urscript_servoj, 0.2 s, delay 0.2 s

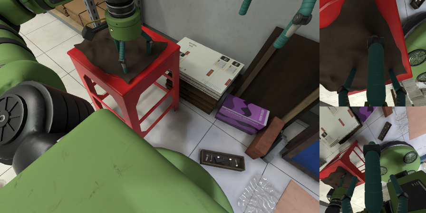R joints 131 -3 -103 61 -47 98 -117, 443 65 597, 0 0 -100, 0 -100 0, 102. L joints 112 88 -97 128 100 -102 41, 332 357 422, 0 0 -100, 0 -100 0, 100. Torso joints 119. Camera 101 43 771, 38 33 -86, 65 -76 0
servoj([2.2899, -0.0575, -1.7978, 1.0722, -0.8197, 1.7044, -2.0437]) # right
rq_move(0) # right
servoj([1.9608, 1.5303, -1.6886, 2.2283, 1.7505, -1.7760, 0.7159]) # left
rq_move(5) # left
set_torso([0.119])

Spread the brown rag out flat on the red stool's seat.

servoj([2.2899, -0.0586, -1.7978, 1.0706, -0.8196, 1.7052, -2.0441]) # right
servoj([1.9955, 1.5470, -1.6315, 2.1840, 1.7937, -1.8622, 0.6698]) # left
rq_move(27) # left
